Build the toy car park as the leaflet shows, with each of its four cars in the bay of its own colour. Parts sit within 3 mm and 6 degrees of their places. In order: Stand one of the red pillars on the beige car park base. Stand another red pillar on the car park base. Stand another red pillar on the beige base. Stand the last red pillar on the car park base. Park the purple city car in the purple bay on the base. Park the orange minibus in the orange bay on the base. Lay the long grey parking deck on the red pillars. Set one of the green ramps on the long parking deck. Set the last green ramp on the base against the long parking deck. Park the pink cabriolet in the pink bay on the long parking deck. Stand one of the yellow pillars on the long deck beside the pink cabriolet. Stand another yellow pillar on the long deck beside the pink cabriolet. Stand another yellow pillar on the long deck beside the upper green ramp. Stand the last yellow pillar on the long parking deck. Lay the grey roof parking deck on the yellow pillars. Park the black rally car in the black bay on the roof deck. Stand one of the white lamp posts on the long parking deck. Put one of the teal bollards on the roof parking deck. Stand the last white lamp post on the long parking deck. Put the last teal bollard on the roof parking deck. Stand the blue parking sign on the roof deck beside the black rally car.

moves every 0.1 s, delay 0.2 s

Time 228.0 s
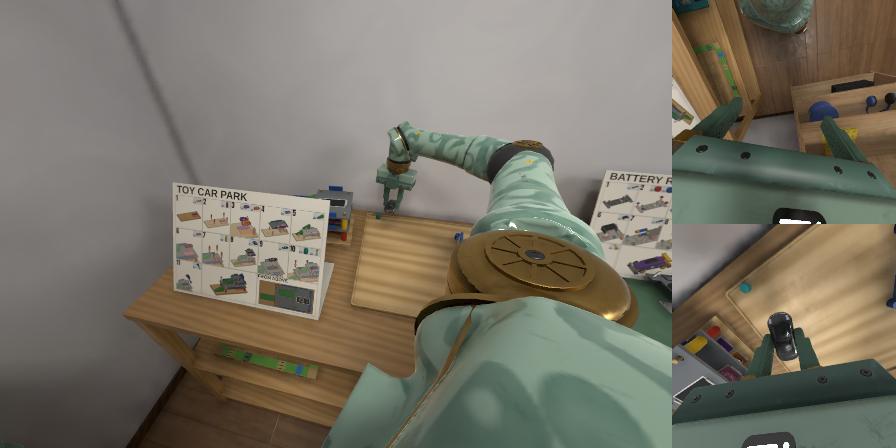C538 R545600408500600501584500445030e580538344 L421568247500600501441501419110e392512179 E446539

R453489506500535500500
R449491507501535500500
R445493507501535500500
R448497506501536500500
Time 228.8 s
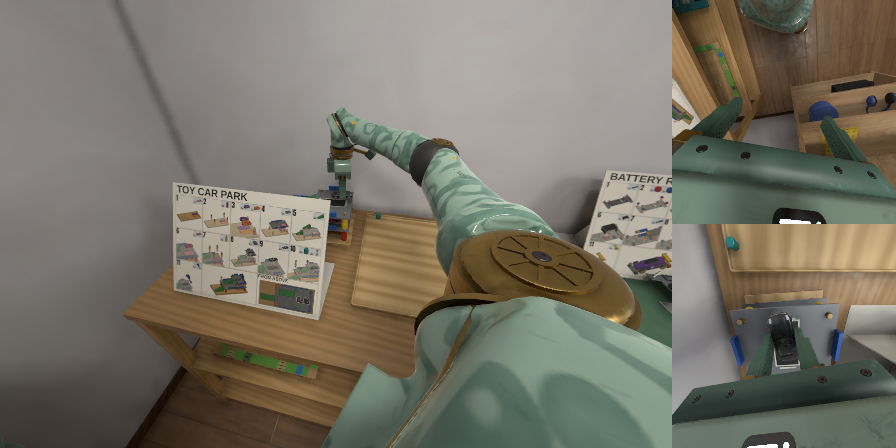C538 R503593413501600499495499400030e547541355 L421568247500600501441501419110e393512179 E446539

hold
hold
hold
hold
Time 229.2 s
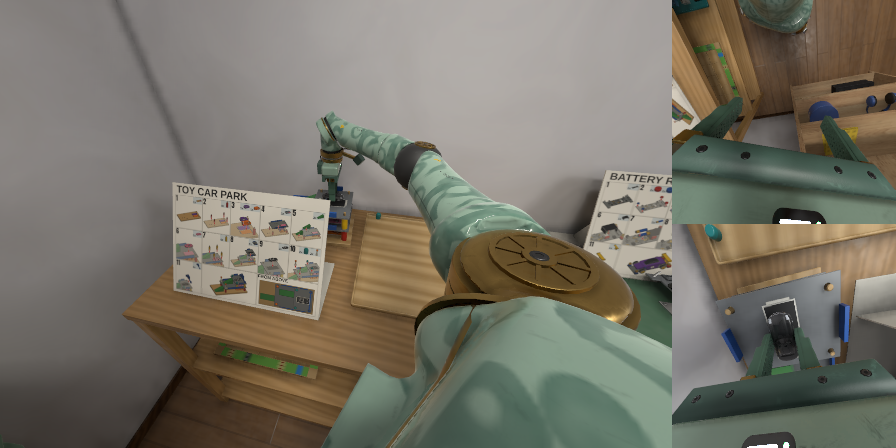C538 R498595414500600500486500401030e542543356 L421568247500600501441501419110e393512179 E446539

hold
R500499499
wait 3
R500500500
R500503499500501501500
R499505499500501502500
R500505499
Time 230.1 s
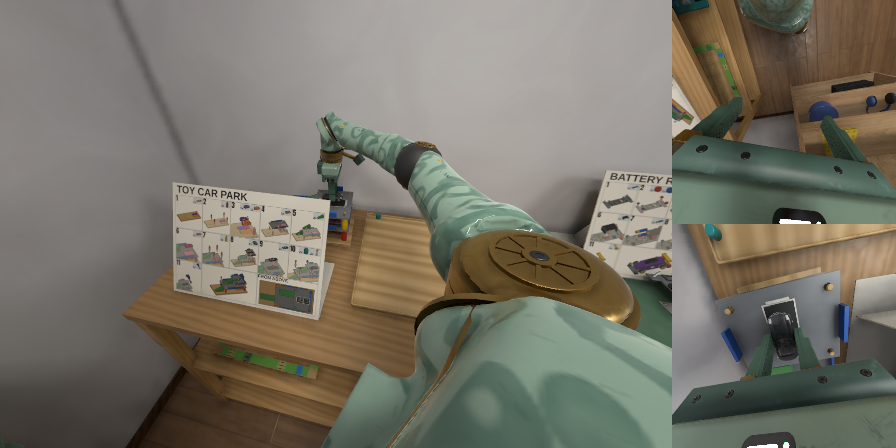C538 R498595414500600500485500401030e542543356 L421568247500600501441501419110e393512179 E446539

R501505500
R500504500
R500504499
R500503499
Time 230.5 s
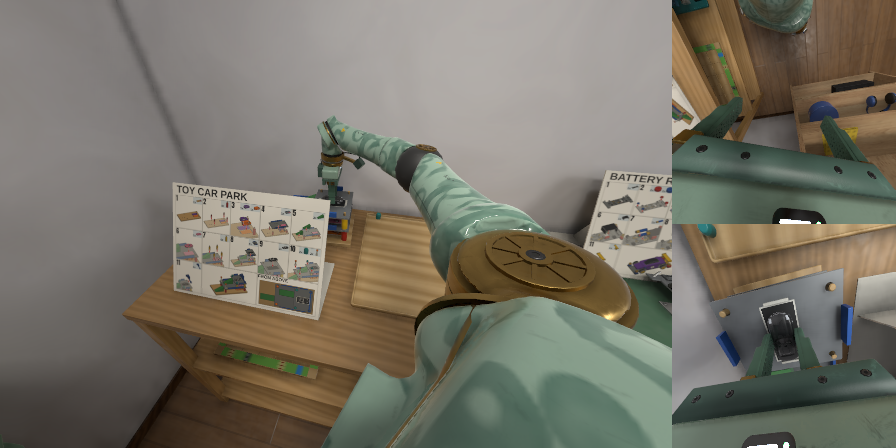C538 R498598413498600500485499401030e543544356 L421568247500600501441501419110e393512179 E446539

R501502500
R501502500
R500499500
hold
